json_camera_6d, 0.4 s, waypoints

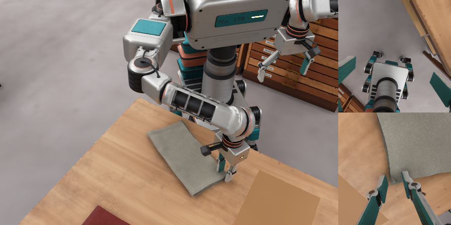R 186 199 1132, 0 66 75, -53 -63 56, 31. L 383 -123 1157, 0 67 74, -97 17 -16, 144. Camera 1009, 0 -67 -74
{"right": {"position": [0.186, 0.199, 1.132], "rotation": [-0.846, 0.397, -0.355, -0.533, -0.633, 0.562], "gripper": 0.031}, "left": {"position": [0.383, -0.123, 1.157], "rotation": [0.236, 0.724, -0.648, -0.972, 0.173, -0.161], "gripper": 0.144}}

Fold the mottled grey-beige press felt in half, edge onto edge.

{"right": {"position": [0.186, 0.205, 1.138], "rotation": [-0.846, 0.399, -0.354, -0.533, -0.631, 0.564], "gripper": 0.031}, "left": {"position": [0.383, -0.122, 1.157], "rotation": [0.235, 0.725, -0.648, -0.972, 0.172, -0.160], "gripper": 0.144}}
